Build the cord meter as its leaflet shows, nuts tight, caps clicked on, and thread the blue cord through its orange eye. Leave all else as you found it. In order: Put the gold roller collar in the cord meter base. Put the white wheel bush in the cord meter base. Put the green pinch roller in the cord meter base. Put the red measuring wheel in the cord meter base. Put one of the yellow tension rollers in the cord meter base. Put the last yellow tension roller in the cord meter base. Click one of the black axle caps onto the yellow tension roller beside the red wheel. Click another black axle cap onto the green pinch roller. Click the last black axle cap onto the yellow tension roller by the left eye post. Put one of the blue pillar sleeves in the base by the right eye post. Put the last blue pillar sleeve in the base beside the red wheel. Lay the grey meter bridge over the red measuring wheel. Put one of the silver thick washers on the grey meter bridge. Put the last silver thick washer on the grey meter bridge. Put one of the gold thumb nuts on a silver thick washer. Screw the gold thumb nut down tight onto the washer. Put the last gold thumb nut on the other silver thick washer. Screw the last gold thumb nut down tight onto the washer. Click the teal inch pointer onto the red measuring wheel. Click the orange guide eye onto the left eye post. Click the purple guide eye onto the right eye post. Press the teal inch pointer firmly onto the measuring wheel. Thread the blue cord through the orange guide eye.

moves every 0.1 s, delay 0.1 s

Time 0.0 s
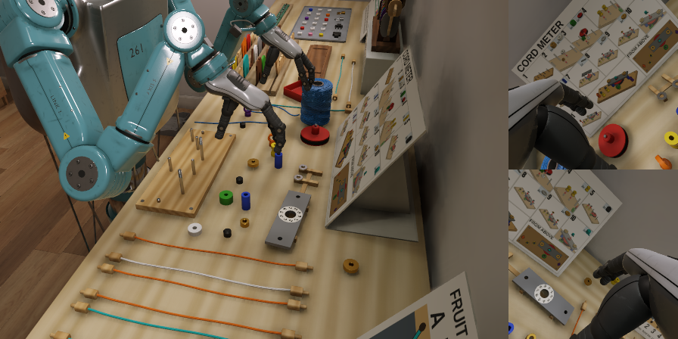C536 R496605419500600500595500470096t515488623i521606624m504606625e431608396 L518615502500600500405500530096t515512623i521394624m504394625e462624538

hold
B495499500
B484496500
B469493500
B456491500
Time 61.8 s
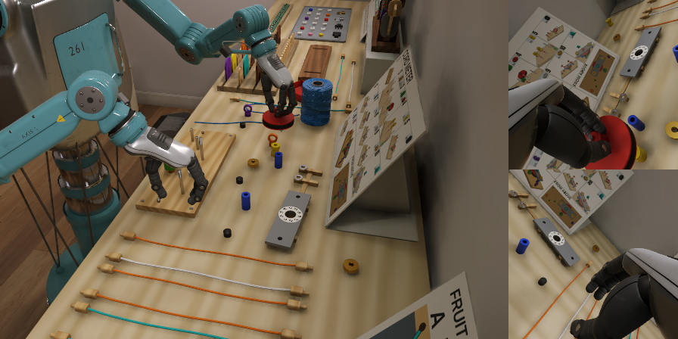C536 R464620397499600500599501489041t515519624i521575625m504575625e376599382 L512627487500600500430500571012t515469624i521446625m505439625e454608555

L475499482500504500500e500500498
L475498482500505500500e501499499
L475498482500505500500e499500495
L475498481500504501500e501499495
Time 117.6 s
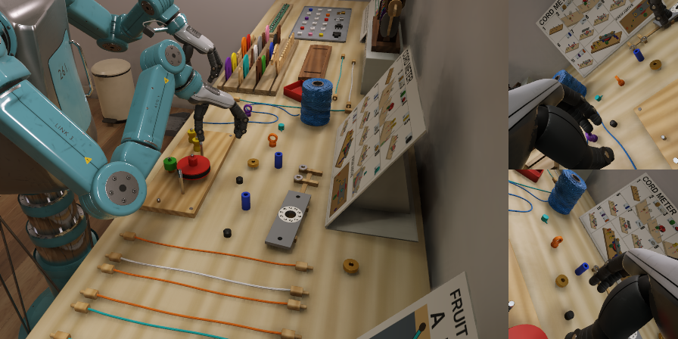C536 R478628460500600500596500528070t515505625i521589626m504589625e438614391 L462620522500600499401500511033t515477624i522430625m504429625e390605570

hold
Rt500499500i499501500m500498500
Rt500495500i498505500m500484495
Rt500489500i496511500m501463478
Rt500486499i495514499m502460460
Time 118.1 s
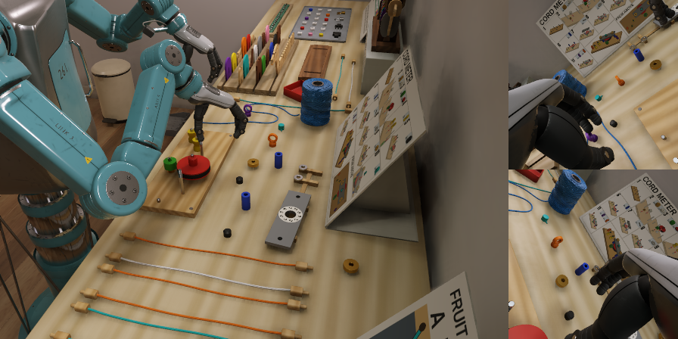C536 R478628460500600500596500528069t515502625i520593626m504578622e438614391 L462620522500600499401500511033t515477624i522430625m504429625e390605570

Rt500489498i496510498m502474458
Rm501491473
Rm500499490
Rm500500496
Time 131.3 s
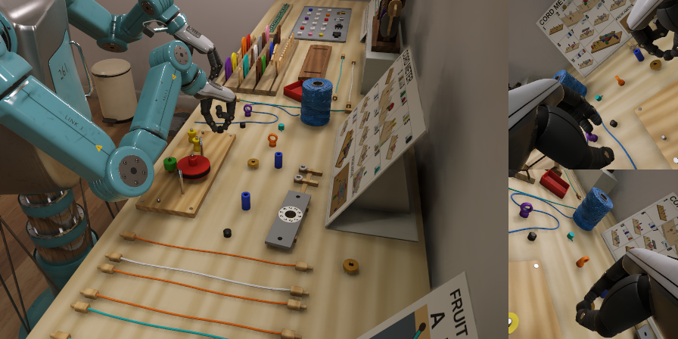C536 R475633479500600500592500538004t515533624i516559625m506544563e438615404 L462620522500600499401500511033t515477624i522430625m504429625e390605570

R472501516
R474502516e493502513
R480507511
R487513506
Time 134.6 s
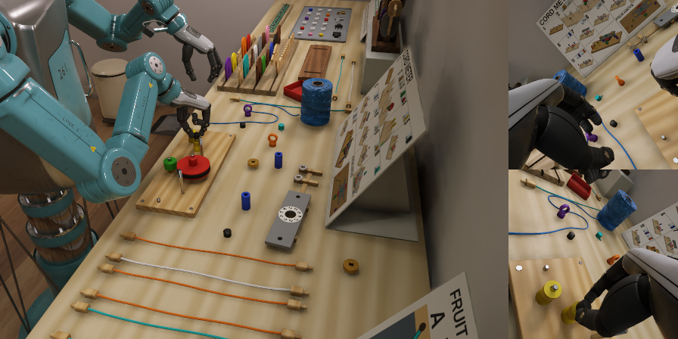C536 R460643487500600500592500539004t517533624i516559625m506545563e430619409 L462620522500600499401500511033t515477624i522430625m504429625e390605570

R500502500
hold
R500501500
R500501500
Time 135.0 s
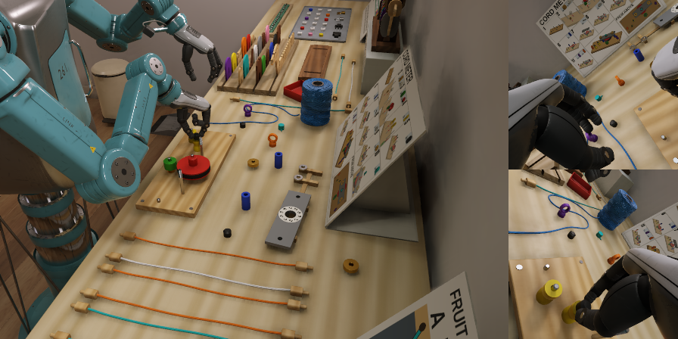C536 R460644487500600500592500539004t516533624i516559625m506545563e430619409 L462620522500600499401500511033t515477624i522430625m504429625e390605570

R500502500
hold
R500502500
hold
hold
R500500500
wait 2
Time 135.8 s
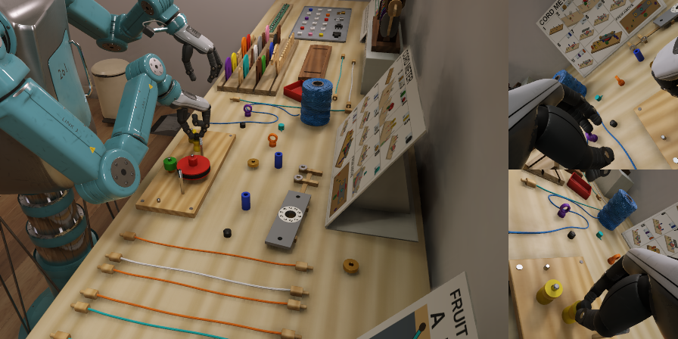C536 R460644487500600500592500539004t516533624i516559625m506545563e430619409 L462620522500600499401500511033t515477624i522430625m504429625e390605570

hold
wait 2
R500502500t502522492i504478491
R500503500t502523491i504477490
R500504500t502524490
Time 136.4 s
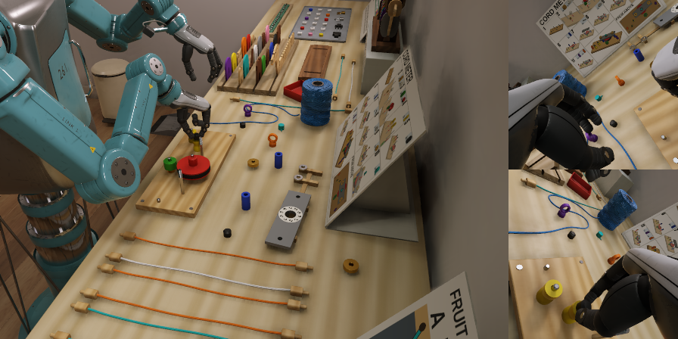C536 R460644487500600500592500539004t516533624i516559625m506545563e430619409 L462620522500600499401500511033t515477624i522430625m504429625e390605570

R500505500i504477490
R500505500
R500505500
R500505501
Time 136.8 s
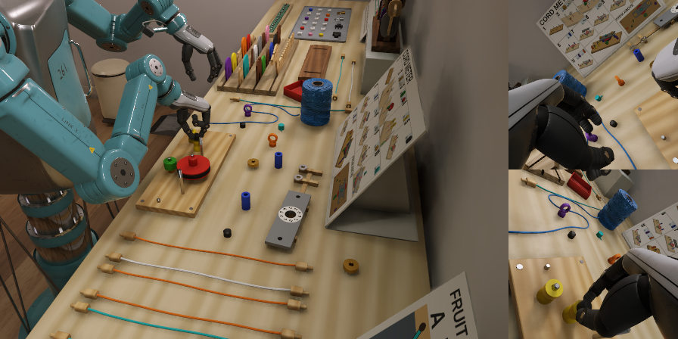C536 R460645487500600500592500538003t516533623i519559625m506545563e429620408 L462620522500600499401501511033t515477624i522430625m504429625e390605570

hold
hold
R500505501
Rt505524491
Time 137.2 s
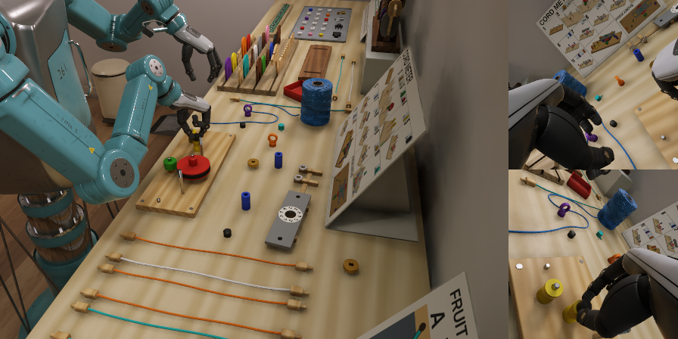C536 R460645487500600500592500538003t515533623i520558625m506545563e429620408 L462620522500600499401500511033t515477624i522430625m504429625e390605570

hold
hold
R500502500t506521493i499480492
R500504500t507519494i499483493
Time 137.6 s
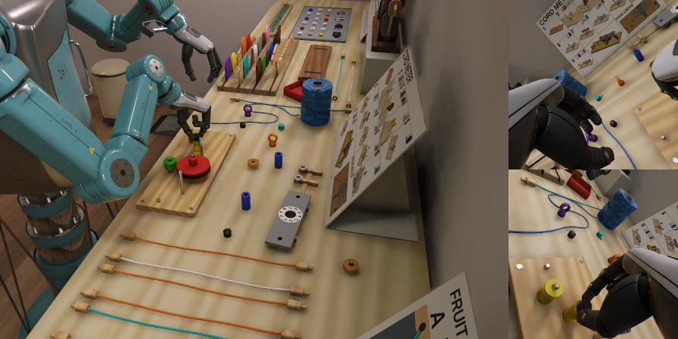C536 R460645487500600501592500538003t514533623i520558625m506545563e429620408 L462620522500600499401500511033t515477624i522430625m504429625e390605570

R500504500t507517494i501485494
Rt506517495i502487496
R500503500t505516495i502488496
R500502500t505515496i502488496
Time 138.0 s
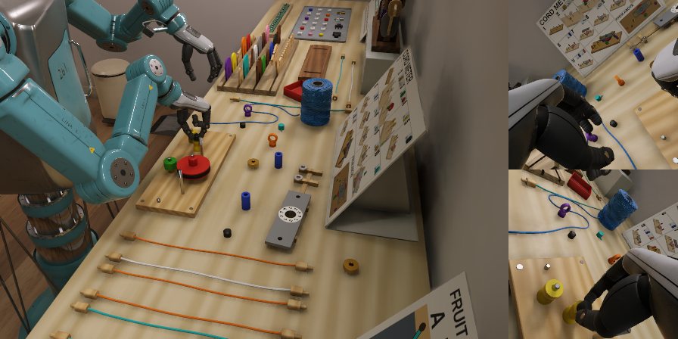C536 R460645487500600501592500539004t516532624i516558625m506545563e429620408 L462620522500600499401500511033t515477624i522430625m504429625e390605570

Rt505514496i502488496
R500502500i502489496
hold
R500501500
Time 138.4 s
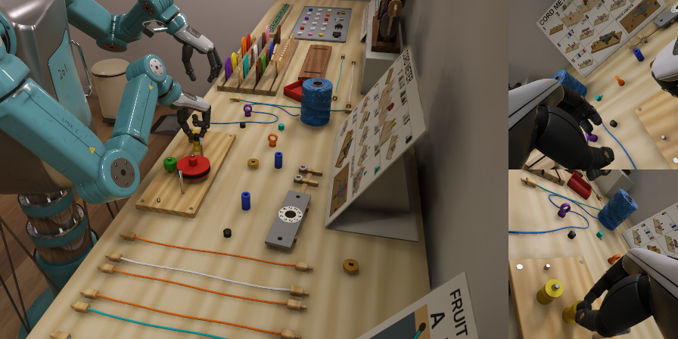C536 R460644487500600500592500539005t516532624i516558625m506545563e429620408 L462620522500600499401500511033t515477624i522430625m504429625e390605570

Rt504513496
hold
hold
hold
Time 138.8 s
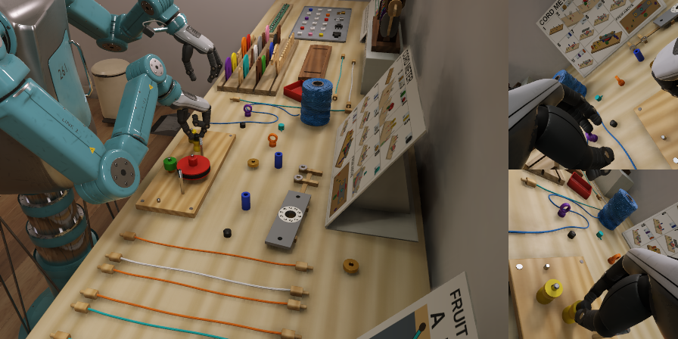C536 R460644487500600500592500539005t516532624i516559625m506545563e430620408 L462620522500600499401500511033t515477624i522430625m504429625e390605570

hold
hold
hold
hold
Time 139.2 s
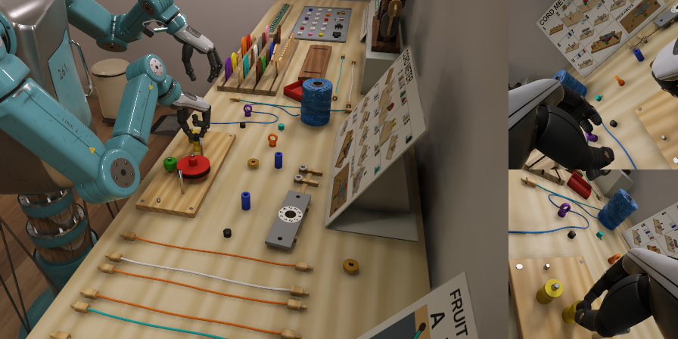C536 R460644487500600500592500539005t517532624i516559625m506545563e430620408 L462620522500600499401500511033t515477624i522430625m504429625e390605570

R500500500
hold
R500499501
hold
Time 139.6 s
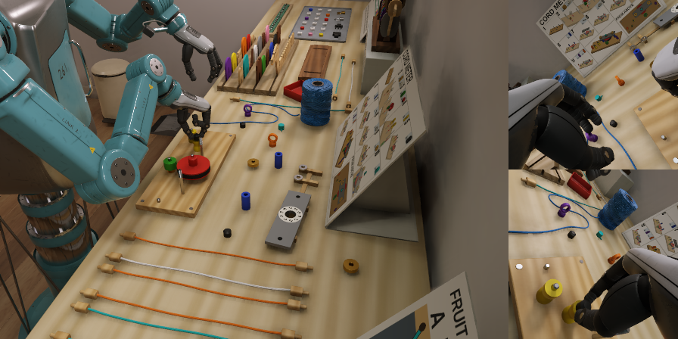C536 R460644487500600500592500539005t517532624i516559625m506545563e430620408 L462620522500600499401500511033t515477624i522430625m504429625e390605570

R500499501
hold
hold
hold
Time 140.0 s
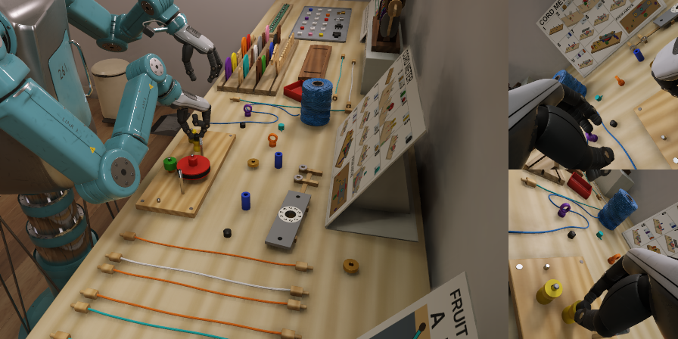C536 R460644487500600500592500539005t517532624i516559625m506545563e430620409 L462620522500600499401500511033t515477624i522430625m504429625e390605570

R500499500
hold
hold
Rt501513496
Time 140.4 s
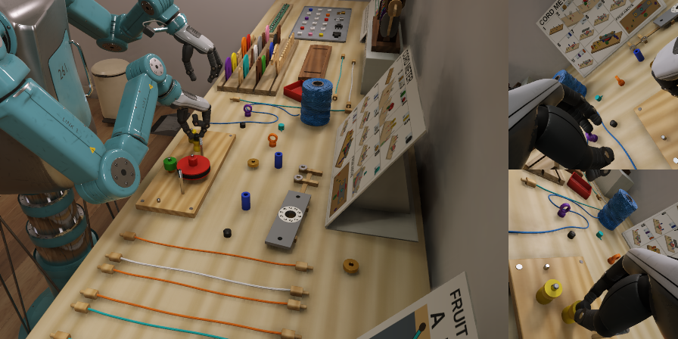C536 R460644487500600500592500539005t517532624i516559625m506545563e430620409 L462620522500600499401500511033t515477624i522430625m504429625e390605570

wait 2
Rt501507498i500495498
Rt501500500i500499500
Rt500499500i500501500
Rt500498500i500501500
Rt500498500i500502500
Rt501498500i500503500
Rt501498500i500503500m500500501
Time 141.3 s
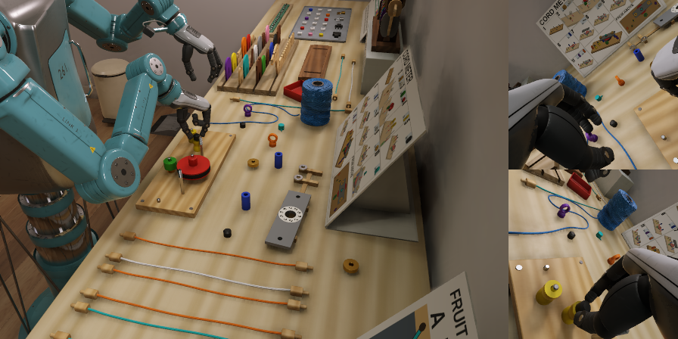C536 R460644487500600500592500539009t516529624i516561625m506545563e430620409 L462620522500600499401500511033t515477624i522430625m504429625e390605570

Rt500499500i500504500m500501504
Rt499500500m500499506
Rt498500500i499502500m500497506
Rt498498500i499503500m500499506
